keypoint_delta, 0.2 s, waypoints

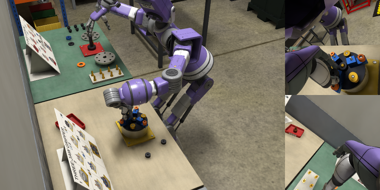R -266 879 1648, 0 100 0, -90 0 -43, 96, tips 15 -12 123, 21 106 124, 4 106 125, -13 107 122. L -104 1087 1158, -1 100 0, -36 0 -93, 18, tips 17 -30 124, 25 -63 125, 8 -63 125, -10 -43 56. Base. Camera 1211, -1 64 77, 100 2 0

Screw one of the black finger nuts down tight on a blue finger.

R500500500 L499500501498500518506500478t502465484i496518493m498517492r500500500 B500500500
